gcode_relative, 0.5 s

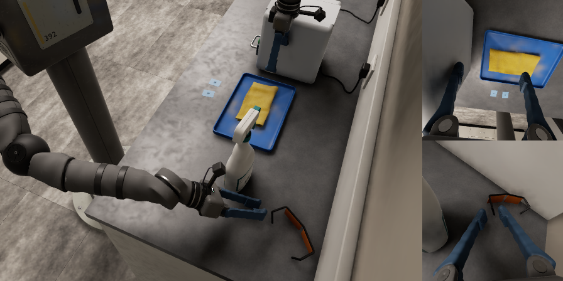R 822 18 55, 67 60 -44, 74 -49 46, 27. L 566 433 165, 0 0 -100, 33 -95 0, 124. Camera 974 -336 859, -39 44 -81, 74 67 1

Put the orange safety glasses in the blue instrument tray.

T1 G91 G1 X22.7 Y23.4 Z-14.2 A2.9 B-2.3 C-1.2 S26.5
T2 G91 G1 X0.0 Y0.0 Z0.0 A0.0 B0.0 C0.0 S124.0
